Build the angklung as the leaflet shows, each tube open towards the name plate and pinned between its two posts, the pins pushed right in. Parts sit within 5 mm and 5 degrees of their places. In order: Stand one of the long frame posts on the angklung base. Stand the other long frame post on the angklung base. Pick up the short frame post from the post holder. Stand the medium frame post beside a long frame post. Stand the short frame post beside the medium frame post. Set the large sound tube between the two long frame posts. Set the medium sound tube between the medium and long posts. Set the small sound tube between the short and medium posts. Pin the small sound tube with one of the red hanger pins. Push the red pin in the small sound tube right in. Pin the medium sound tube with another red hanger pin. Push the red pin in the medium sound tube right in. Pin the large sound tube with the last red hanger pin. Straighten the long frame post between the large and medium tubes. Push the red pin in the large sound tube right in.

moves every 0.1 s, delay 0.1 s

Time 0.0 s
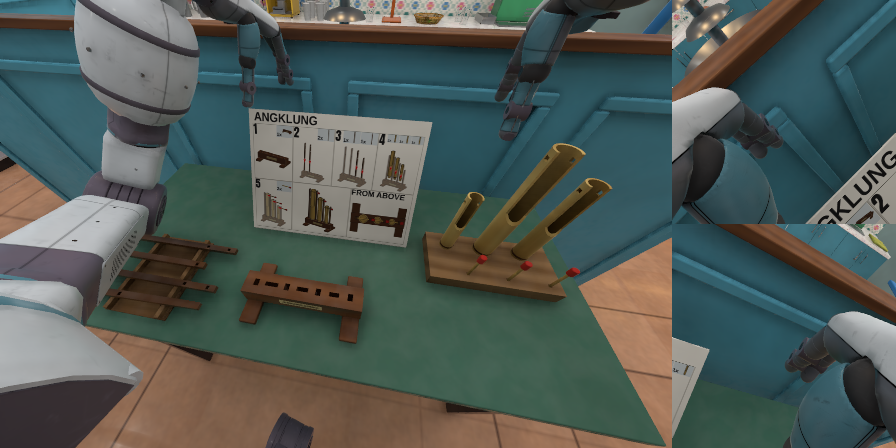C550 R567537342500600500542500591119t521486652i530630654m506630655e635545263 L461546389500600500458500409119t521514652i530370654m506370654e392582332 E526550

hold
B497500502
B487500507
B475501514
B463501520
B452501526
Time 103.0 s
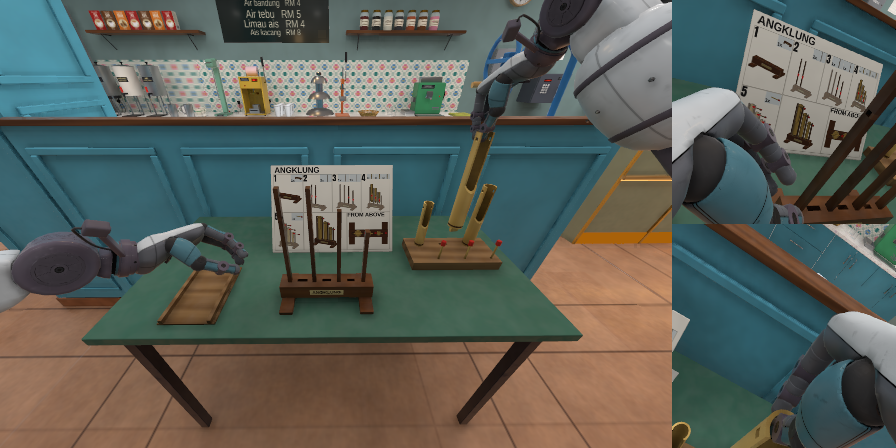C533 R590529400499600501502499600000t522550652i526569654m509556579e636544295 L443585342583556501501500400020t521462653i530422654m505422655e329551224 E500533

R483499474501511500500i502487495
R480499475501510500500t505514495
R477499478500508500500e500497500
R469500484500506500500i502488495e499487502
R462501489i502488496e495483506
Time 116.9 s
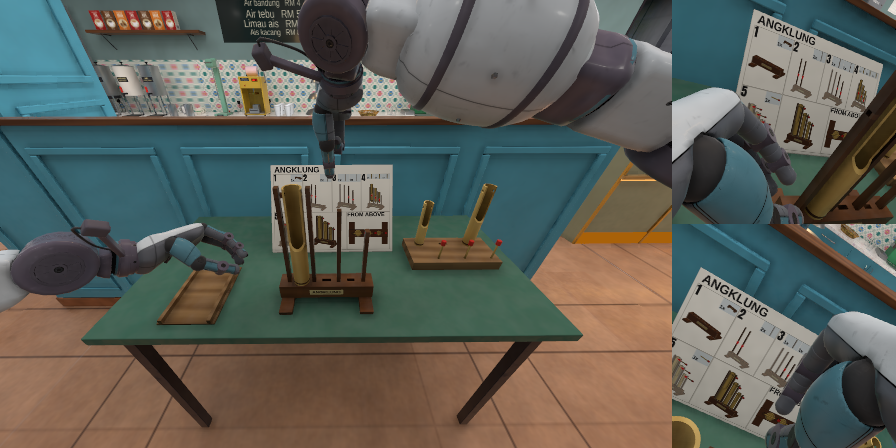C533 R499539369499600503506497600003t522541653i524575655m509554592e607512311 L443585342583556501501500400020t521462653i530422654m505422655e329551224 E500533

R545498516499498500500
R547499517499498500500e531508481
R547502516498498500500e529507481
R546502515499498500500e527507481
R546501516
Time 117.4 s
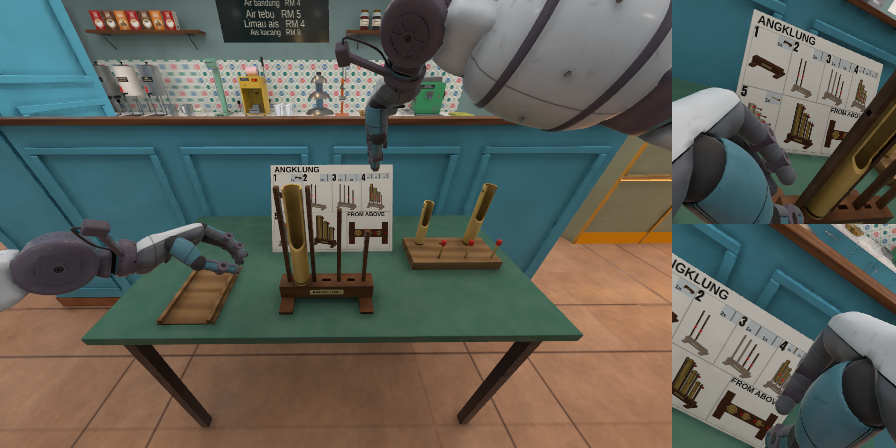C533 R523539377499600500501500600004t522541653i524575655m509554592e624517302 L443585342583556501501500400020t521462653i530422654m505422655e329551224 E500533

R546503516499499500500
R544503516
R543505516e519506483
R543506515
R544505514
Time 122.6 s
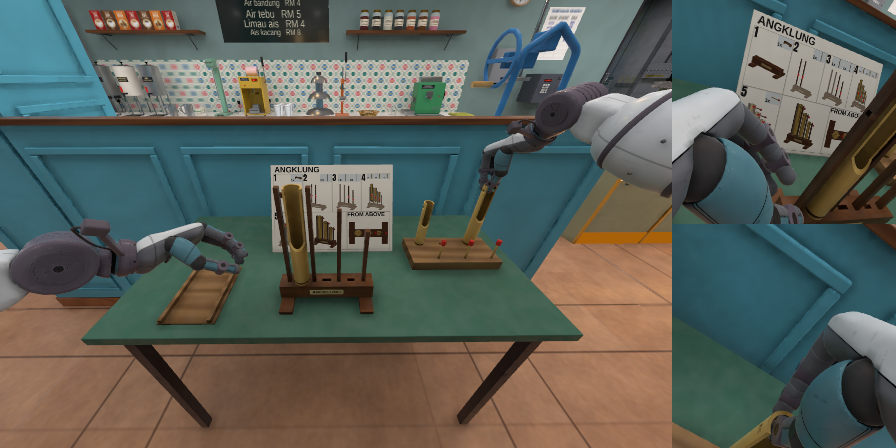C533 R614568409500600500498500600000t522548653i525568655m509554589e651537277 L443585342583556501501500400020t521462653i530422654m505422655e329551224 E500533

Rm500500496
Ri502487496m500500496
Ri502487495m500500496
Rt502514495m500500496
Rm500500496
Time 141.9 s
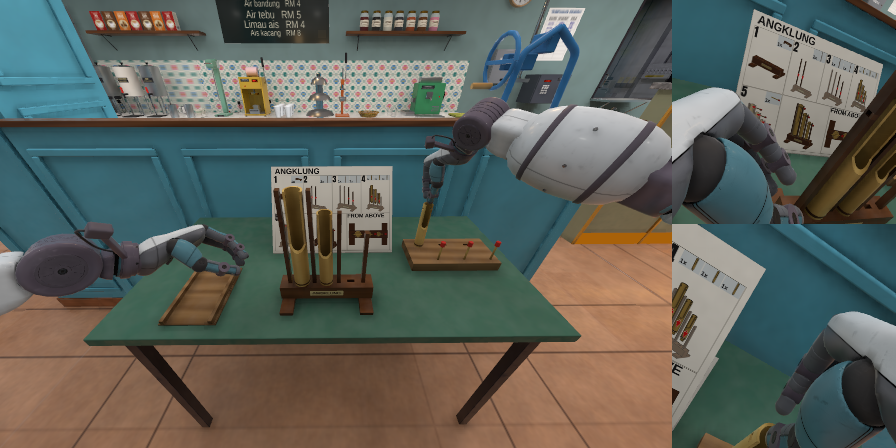C533 R571576408499600500503500600002t522542653i524575655m509554593e640540291 L443586343583556501501500400020t521462653i530422654m505422655e329552224 E500533

R500505501500502500500
R499506501
R499505501
R500504501500501500500
R501504501
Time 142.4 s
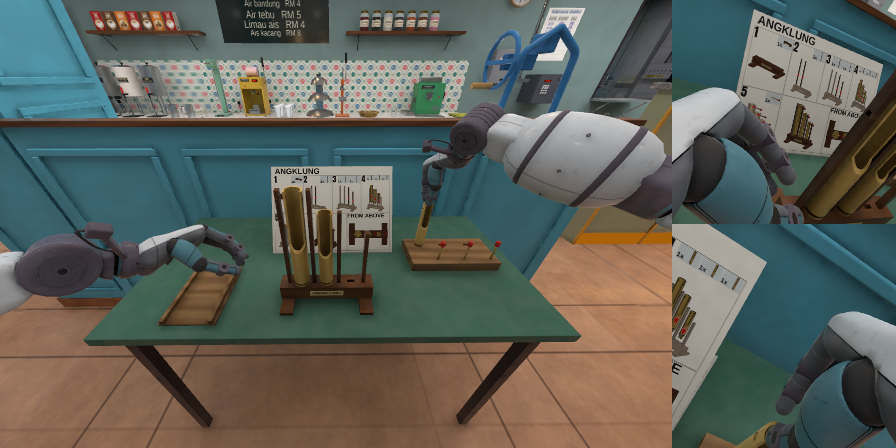C533 R571579409499600500505500600002t522542653i524575655m509554593e640541291 L443586343583556501501500400020t521462653i530422654m505422655e329552224 E500533

R500504500
R500504500
R500503500
R501503500
R500502500
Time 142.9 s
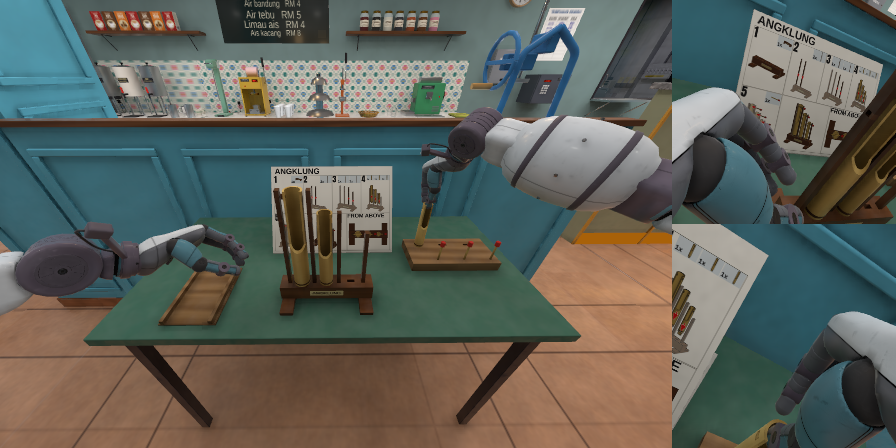C533 R571581409499600500506500600002t522542653i524575655m509554593e640542291 L443586343583556501501500400020t521462653i530422654m505422655e329552224 E500533

R500502500
Rt500499500
R500502500
hold
hold
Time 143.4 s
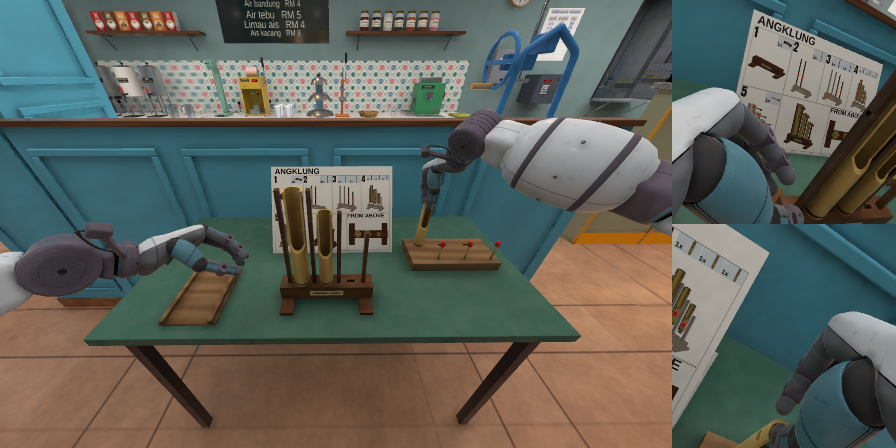C533 R571582409499600500506500600003t521541653i524575655m509554593e640542291 L443586343583556501501500400020t521462653i530422654m505422655e329552224 E500533

R500500500
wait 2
Ri501496500
Ri501495500
Ri501495500
Ri500495500
Ri500495500
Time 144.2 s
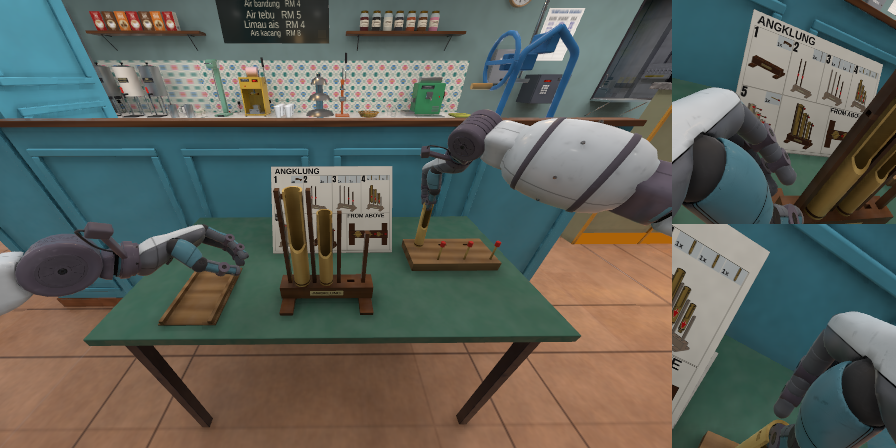C533 R571582409499600500506500600001t521541653i525571655m509554593e640542291 L443586343583556501501500400020t521462653i530422654m505422655e329552224 E500533

Rt500501500i500497500
Rt500505499i500496498m500500499
Rt501510497i502493496m500500496
Rt501513496i502489495
Rm500500496
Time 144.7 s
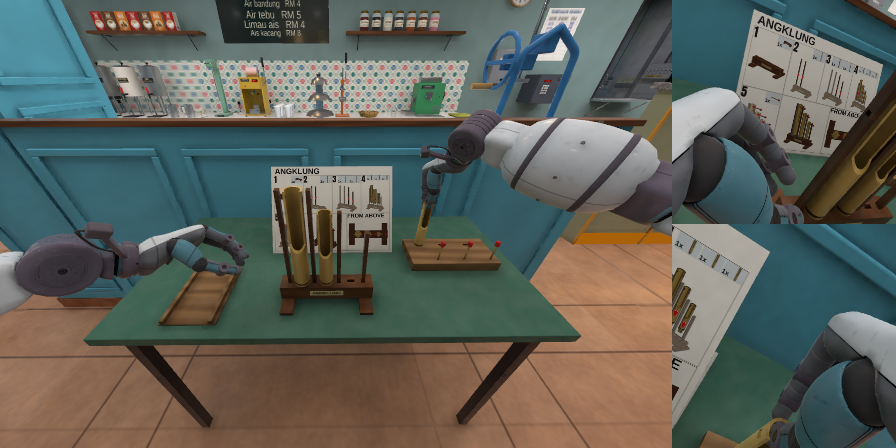C533 R571582409499600500506500600000t522544653i525565654m509554591e640542291 L443586343583556501501500400020t521462653i530422654m505422655e329552224 E500533

Rt501508498i501492498m500500496
Rt501504499i501497499m500500496
Rt500502499i500498499m500500496
Rm500500496
R500498501t501503499m500500496
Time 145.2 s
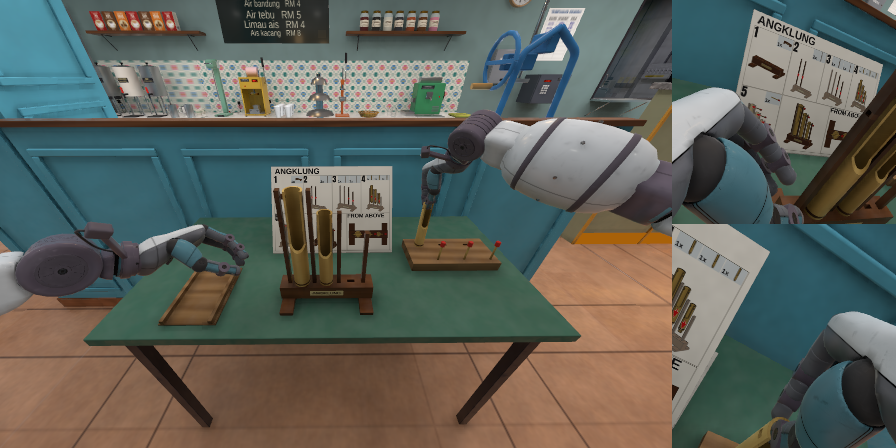C533 R571582409499600500506500600000t521545652i526565654m509554585e640542291 L443586343583556501501500400020t521462653i530422654m505422655e329552224 E500533

R500496501
R499493500t501504499m500501498
R499490500i501497499m500501498
R499488500
R499488500m500501498e499492501
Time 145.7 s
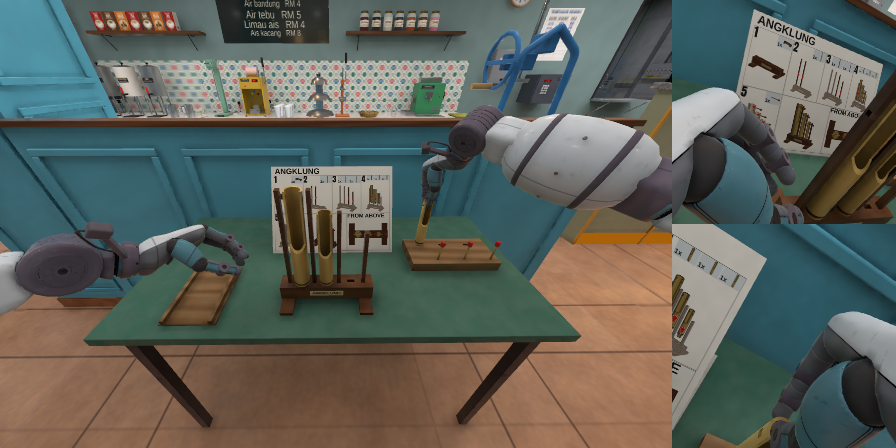C533 R571579409499600500506500600000t522545652i525565654m509555580e639541292 L443586343583556501501500400020t521462653i530422654m505422655e329552224 E500533

R500488500i500496499
R500490500i500497499
R500494500m500500501
hold
R501499500
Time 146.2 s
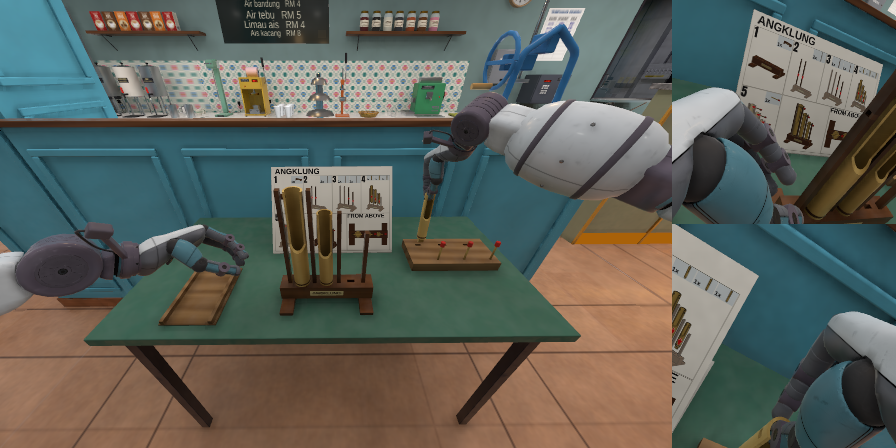C533 R571574409499600500506500600000t522545652i525565654m509556579e639539292 L443586343583556501501500400020t521462653i530422654m505422655e329552224 E500533

hold
hold
hold
R497499498500501500500
R494497495
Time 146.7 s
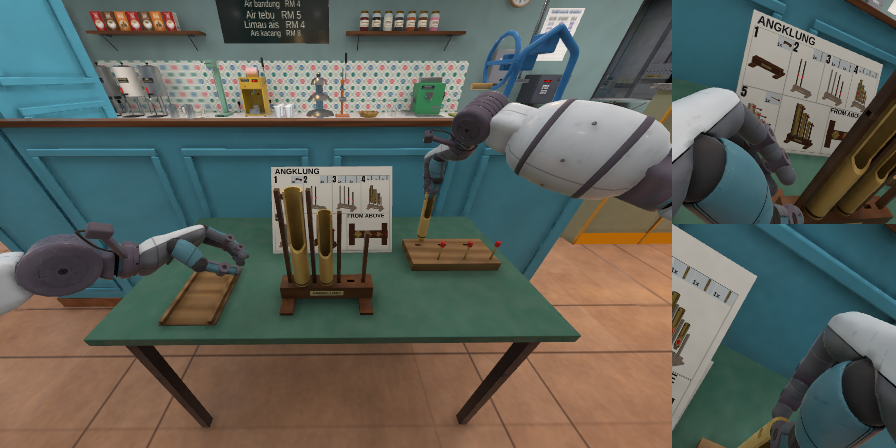C533 R571573409499600500506500600000t522545652i525565654m509556580e639538292 L443586343583556501501500400020t521462653i530422654m505422655e329552224 E500533

R489493491501502500500
R484491488501503501500
R478491485500503501500
R473492483500502501500e496494504
R470493482e495494505
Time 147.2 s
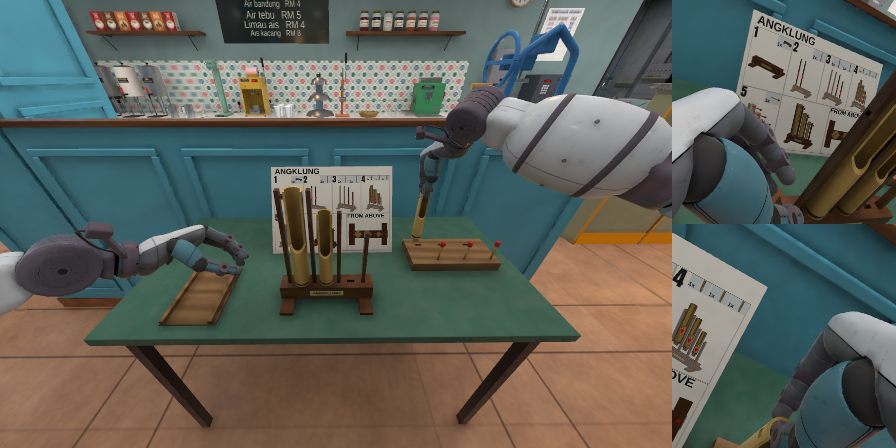C533 R564570404498600501510499599000t522545652i525565654m509556580e639538292 L443586343583556501501500400020t521462653i530422654m505422655e329552224 E500533

R468495482500501500500t501505499i501496499e493496507
R466498483t501504499i501497499m500500499e489495510
R465499483t501503500i500497499
R464499484t501505499i500495498
R465501484t501504499i500496499
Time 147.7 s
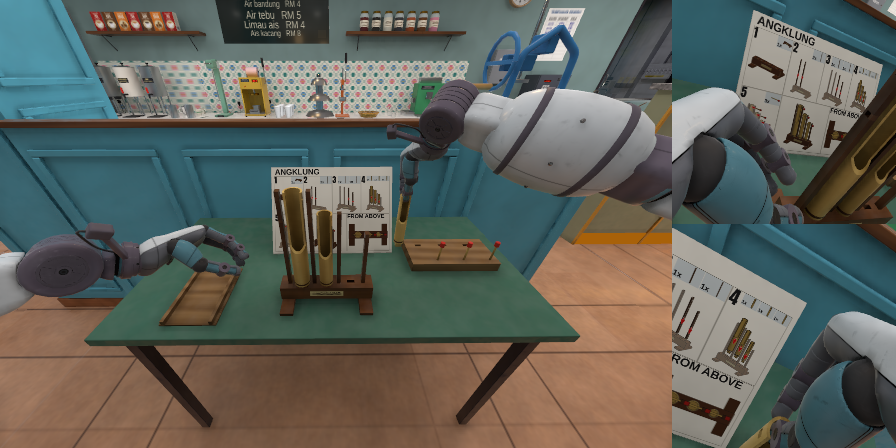C533 R546568394498600502512499599000t522545652i526565654m509556579e634536297 L443587343583556501501500400020t521462653i530422654m505422655e329552224 E500533

R463499484i501497499e484496514
R462499483i501496499e483493514
R463499482t501503499i501497499m500500501
R466498482t501505499i500495499
R471499484t501504499i500496499
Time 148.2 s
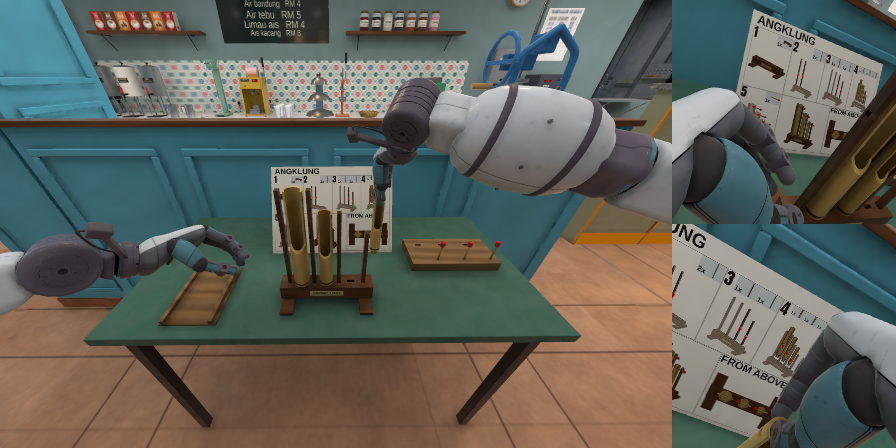C533 R526568385498600501512499599000t522545652i526565654m509556579e626533304 L443586343583556501501500400020t521462653i530422654m505422655e329552224 E500533

R475500486i500497499
R479500487i501497498
R482501488e491496506
R486501489t501505499i501496499
R489501489
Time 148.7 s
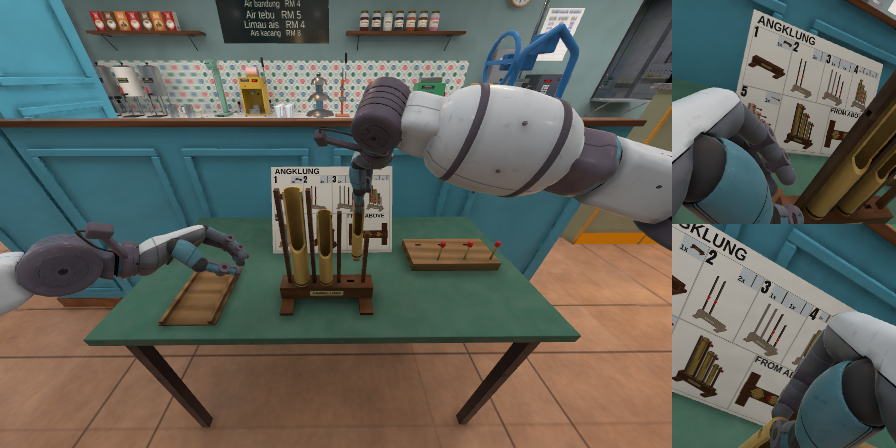C533 R513568377498600501512499599000t522545653i525565654m509556580e619533309 L443586343583556501501500400020t521462653i530422654m505422655e329552224 E500533

R493502490
R497502491
R499501491
R500501490
R500501490
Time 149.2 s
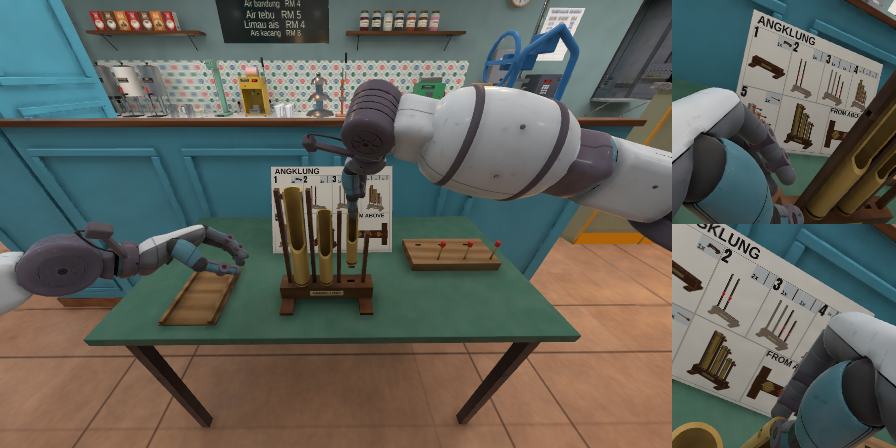C533 R510568371498600501512499599000t522545653i526565654m509556580e617533309 L443586343583556501501500400020t521462653i530422654m505422655e329552224 E500533

R499501490
R499502490
R500502490
R500502490
R500501490e503497498
